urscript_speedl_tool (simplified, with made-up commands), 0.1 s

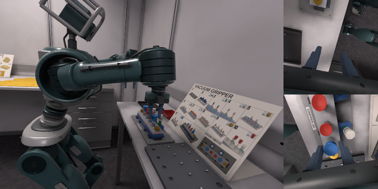R 91 256 624, 0 100 0, 95 0 32, 39. L -64 172 888, -1 100 1, -95 -1 -30, 46. Base. Camera 345, 2 24 97, 99 -10 0

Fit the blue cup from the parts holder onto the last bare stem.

right: speedl(in_tool([0.000, 0.000, 0.000, 0.00, 0.00, 0.00]), a=5)
right: rq_move(149)
left: speedl(in_tool([0.000, 0.000, 0.000, 0.00, 0.00, 0.00]), a=5)
left: rq_move(149)
set_base([0.000, 0.000, 0.00])
